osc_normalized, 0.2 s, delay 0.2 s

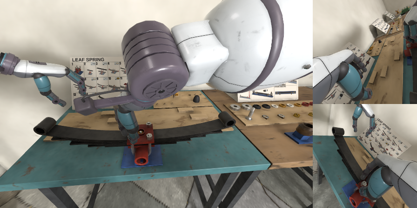R 541 53 127, 0 -2 -100, 89 45 -1, 22, tips 21 37 153, 33 79 155, 9 80 154. L 718 298 170, 17 -20 -96, -63 73 -26, 57, tips 21 -19 153, 30 -97 155, 6 -96 155. Base. Head -4 31. Camera 271 -7 391, 85 -6 -52, -7 -100 0

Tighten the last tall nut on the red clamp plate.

[0.000, -0.002, 0.001, 0.005, -0.004, 0.429, 0.63, 0.000, 0.000, 0.000, 0.000, 0.000, 0.000, 0.000, 0.000, 0.000, 0.000, 0.000, 0.000, 0.000, 0.000, 0.000, 0.05, 0.000, 0.000, 0.000, 0.000, 0.000, 0.000, 0.000, 0.000, 0.000, 0.000, 0.000, 0.000, 0.000, 0.000]
